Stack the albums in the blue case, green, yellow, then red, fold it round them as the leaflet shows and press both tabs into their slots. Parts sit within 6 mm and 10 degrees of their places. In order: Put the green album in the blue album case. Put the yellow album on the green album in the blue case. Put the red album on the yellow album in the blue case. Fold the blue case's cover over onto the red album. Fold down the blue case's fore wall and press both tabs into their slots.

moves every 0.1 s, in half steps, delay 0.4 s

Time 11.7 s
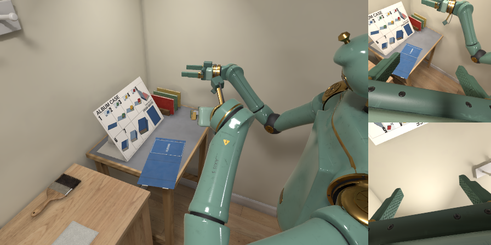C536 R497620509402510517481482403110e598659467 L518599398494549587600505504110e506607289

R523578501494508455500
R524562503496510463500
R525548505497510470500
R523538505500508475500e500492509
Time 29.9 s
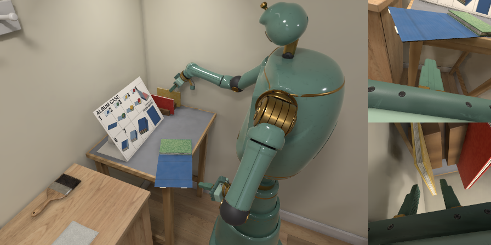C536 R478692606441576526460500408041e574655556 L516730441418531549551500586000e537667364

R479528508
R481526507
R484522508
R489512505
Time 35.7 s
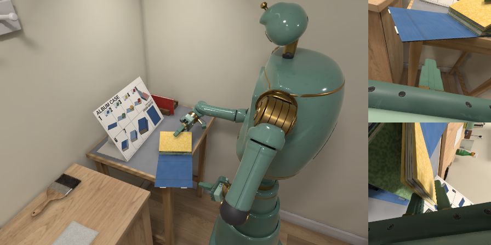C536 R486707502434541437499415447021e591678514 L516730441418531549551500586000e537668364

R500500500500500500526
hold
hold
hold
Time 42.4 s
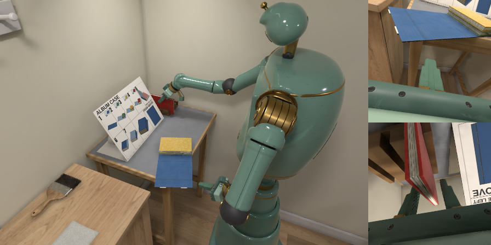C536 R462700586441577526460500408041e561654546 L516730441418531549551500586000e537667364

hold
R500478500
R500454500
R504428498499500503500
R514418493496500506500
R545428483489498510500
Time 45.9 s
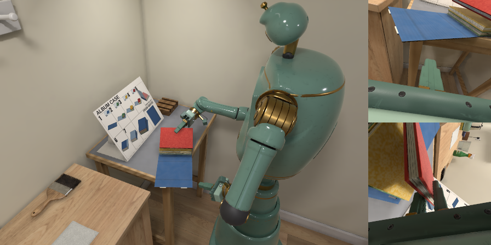C536 R487700501435541436499415447014e593678517 L516730441418531549551500586000e537667364

R501502502500500500507
R500500500
hold
R502498499500500500523
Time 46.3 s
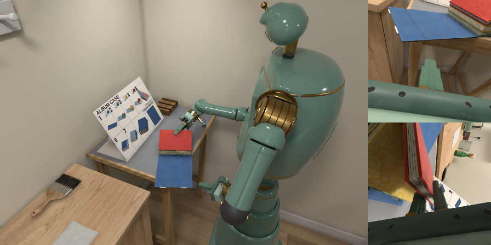C536 R486703501434541436499415447014e591678516 L516730441418531549551500586000e537667364

hold
hold
hold
R500500500500500500526
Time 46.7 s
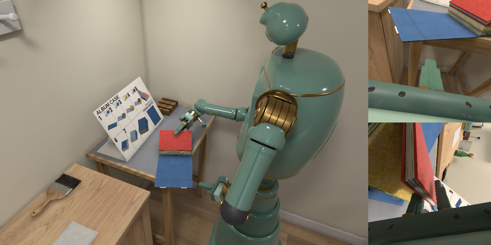C536 R486704501435541436499415447021e591678516 L516730441418531549551500586000e537667364

hold
R500498500
hold
R501498502501500502516
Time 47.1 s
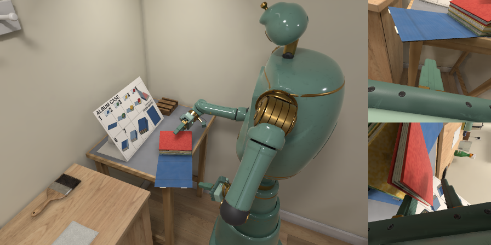C536 R486703501435541436499415447044e592678516 L516730441418531549551500586000e537667364

R501498511
R502498523500500500500
R503500530
R502500532
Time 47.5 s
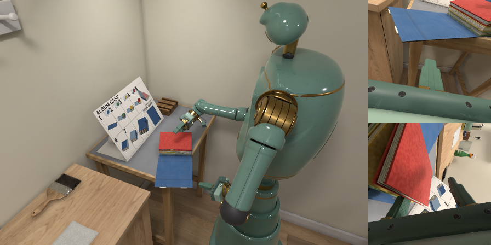C536 R486703501435541436499415447084e591678516 L516730441418531549551500586000e537667364

R503498530
R503498525
R502500517
hold
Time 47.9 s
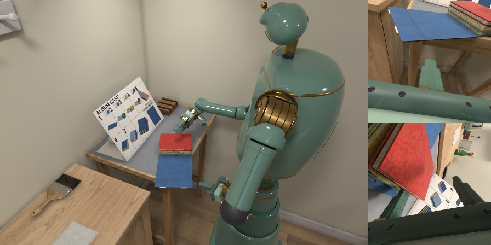C536 R486703506434540436499415447087e591677519 L516730441418531549551500586000e537667364

R500498500
hold
R502498499500500500460
R504492498499496498460
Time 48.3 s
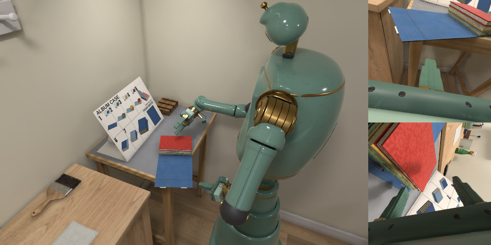C536 R486703510434540436500415447086e591677522 L516730441418531549551500586000e537667364

R507488497497490495460e492496511
R514496493493482490476
R522508490489474486474
R526514490488468484500
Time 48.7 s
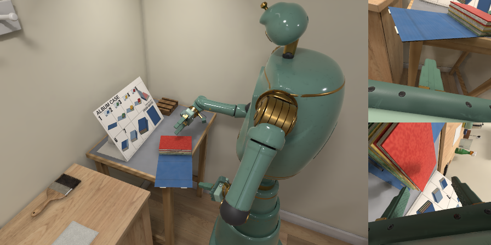C536 R487703510435540436500415447067e591677522 L516730441418531549551500586000e537667364

R526516490488466484491 L498500501
R528516489488468484500 L488500508
R528514489488468484495 L477502518
R523514493490472485500 L467502525
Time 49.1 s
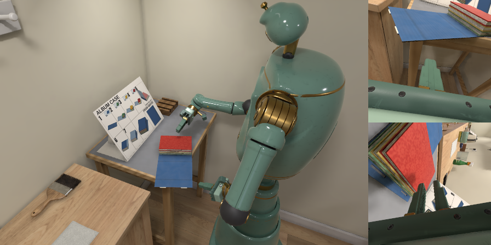C536 R490703508448541425500412452017e588675527 L516730441418531549551500586000e537667364

R517514494492478488500 L462502527
R509520496495488494500 L462500527
R505524497 L463500524e475496521
R502516499 L467500518
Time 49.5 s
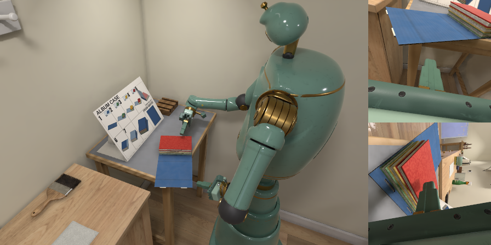C536 R496706506472538412500408460000e580671534 L513731444418531549551500586000e536668365

R501510502 L473496517
R501510506 L483486510
R503510510504500498500 L493474503
L497472499
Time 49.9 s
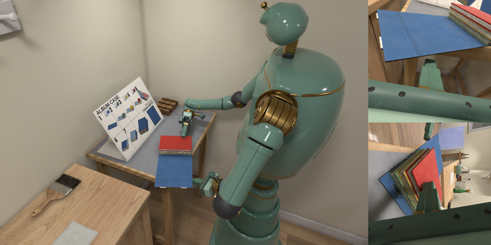C536 R497710505481536409500407464000e574667535 L505731449418530549551500586000e532668370

R502510508 L498472501
L498470501497500499500
L497464504496500495500
L496454506497500493500
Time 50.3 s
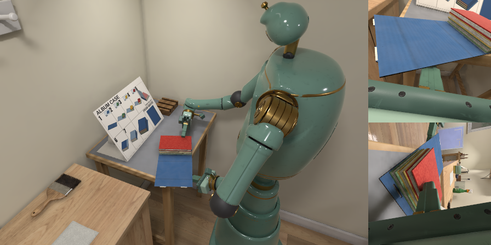C536 R497710506481535408500407464000e573667535 L502727451418531549551499586000e529666370

L497446512496502491500
L498438519494502492500
L496430529494502492500e473484500
L497430539493502490500
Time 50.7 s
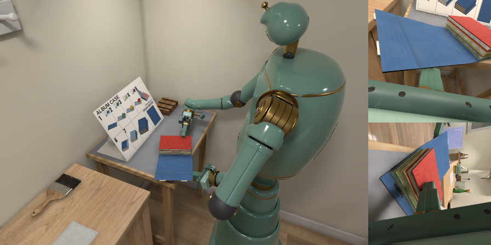C536 R497710506481535408500407464000e572667535 L502720451419534548551500586000e528664367

L496434551493504490500
L498440561495504489500
L498448565494502487500
L499456572492498488500
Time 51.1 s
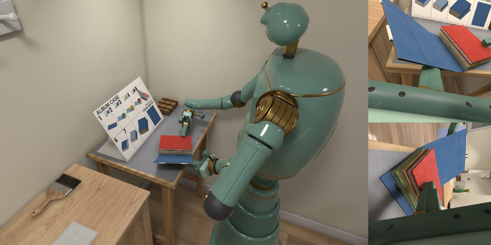C536 R497710506481535408500407464000e572667535 L502707455422541548553500585000e523660364

L499466576492494488500
L499476580491492486500
L497488577491490486514
L495504563494490487510e510512577
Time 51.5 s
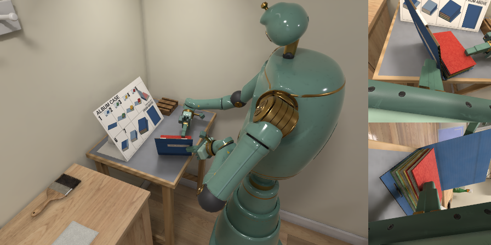C536 R497710506481535408500407464000e572667535 L501695468427550547554500584000e520661372

L494516543497490488515
L491518522501488488500
L489518510504486489500
L486518502505484491500
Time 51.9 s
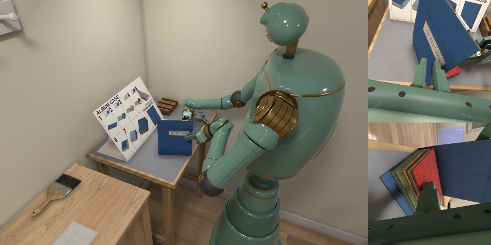C536 R497710506481535408500407464000e572667535 L501691484430560539549500587013e522667391

L485520501506482490518
L484526499508478489500
L483530497512474488513
L485532496511474486500
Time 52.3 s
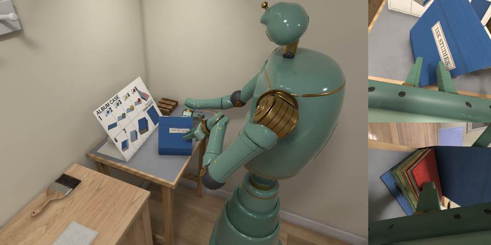C536 R497710506481535408500407464000e572666535 L499695488431565533540496592028e524669399

L487526500510476489500
L494522505507482492500
L499516507504488494500
L501508506501494497500
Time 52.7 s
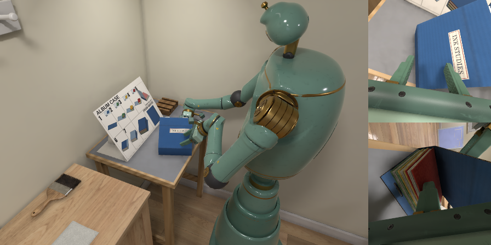C536 R497710506481535408500407464000e572666535 L496700487432569526523486596060e527670401

hold
hold
R504500503
R505492502
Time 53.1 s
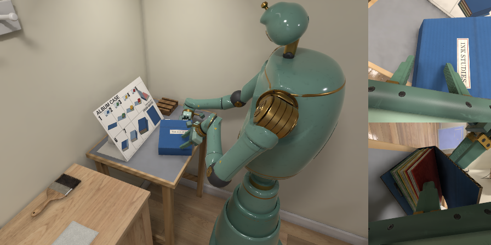C536 R497710506481535408500407464000e572666535 L495704488434572521511481598059e530672404

R504488500
R508488498
R524492504503502501500
R546494509506504504500
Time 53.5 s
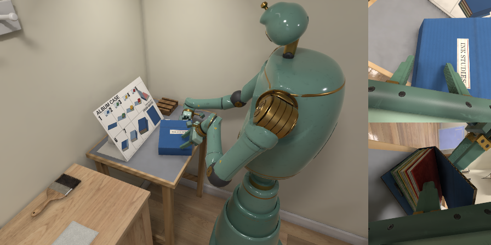C536 R497710507481536409499407463000e573667535 L495704488434572521511481598059e531672405

R569494514511506504500 L498502501
R576488515515508504500e606526504 L497506504500502500500
R557474517519512507500 L498510505
R530462517522516509500 L498514505
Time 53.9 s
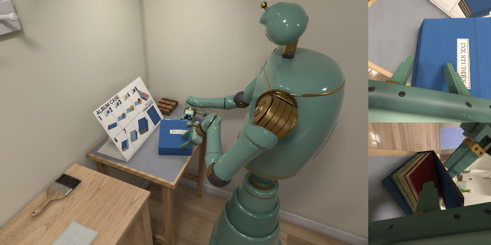C536 R501708507480538410499408461000e578669536 L495704488434572521511481598060e531672405

R514462515521514507500 L499516507
R508468512516510506540 L499518507
R503482507508506503540 L500514504
R501494502503502501536 L500510504
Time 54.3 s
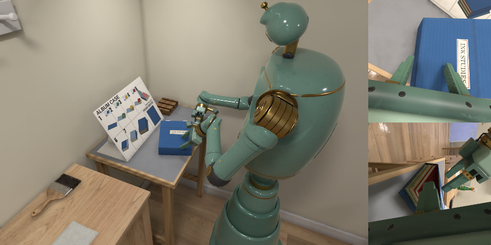C536 R514704511471548417499414450000e598674538 L495706489434572522512481597060e530672405

L501508502
L501506502
hold
hold
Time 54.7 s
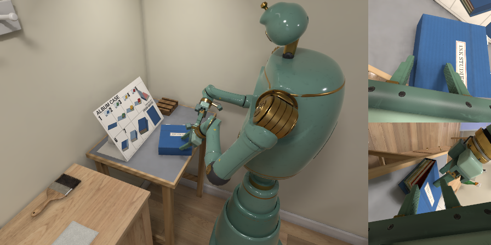C536 R515698513464555425498419441051e606674539 L494709491434572522512481597059e530671406

hold
R479500501
R455500504
R436500504e435496494
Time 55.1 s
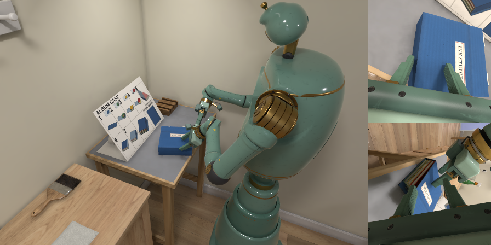C536 R515698513464555425498419441051e606674539 L494710491434572522512481597060e530671406

R429502505
R438510505
R455520508
R476532509
R493540508
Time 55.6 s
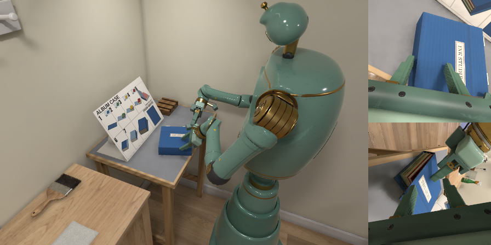C536 R507699514464555425498419442051e597673539 L494710491434572522512481597059e530671406

R498542505
R498542501
R496542497 L499500503
R494540492
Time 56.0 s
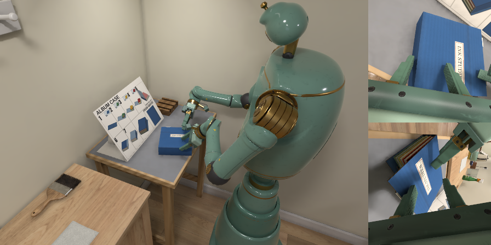C536 R497703515464555424499419442051e587671537 L494710491434572522512481597060e530671406

R496526487
R498510483
R500496487
R500488491
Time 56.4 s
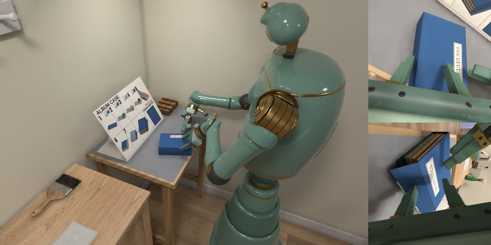C536 R496711515464555424499419442050e585672535 L495710491434572522512481597060e530671407

R500488491
R500490491
R499494489
R500496491
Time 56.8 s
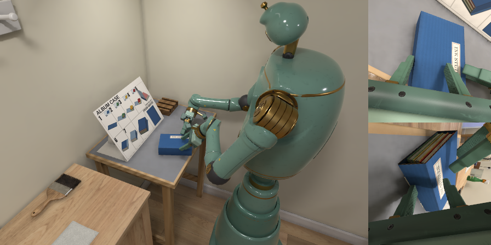C536 R496714513464555425498419441051e584672534 L494710491434572522511481598060e530671407

hold
R500498496
R500498496
hold
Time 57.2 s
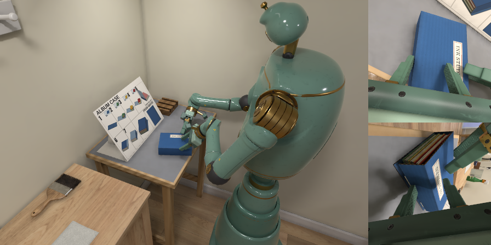C536 R496712512464556425498419441051e585672533 L494710491434572521511481598060e530671407

hold
R500502496 L501500502
R499504494e498504487 L501502502
R499504494 L503504501
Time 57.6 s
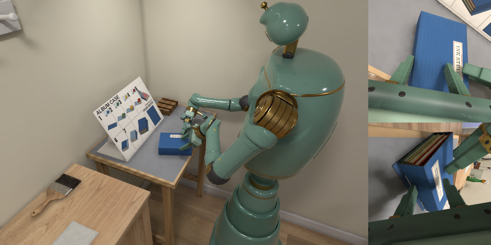C536 R496712511464556425498419441051e585672533 L494710491434572522511481598060e530671407

R499502494
hold
R499498494 L501502502
R501498493
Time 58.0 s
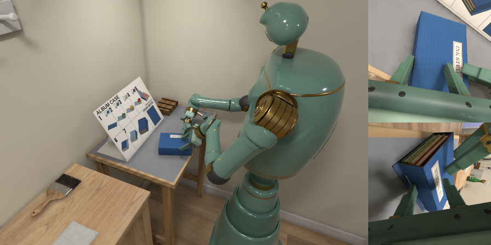C536 R496713511464556425498419441051e584673532 L494710491434572521511481598060e530671407

L500502500
R500500496 L500504500
R501500497 L500506500
L501508502
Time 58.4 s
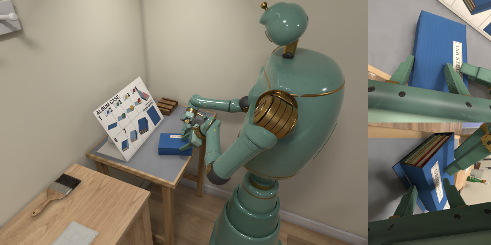C536 R496713510464556425498419441051e584673532 L494710491434572521511481598060e530671407

R499500498 L501510502
hold
R499500498
hold
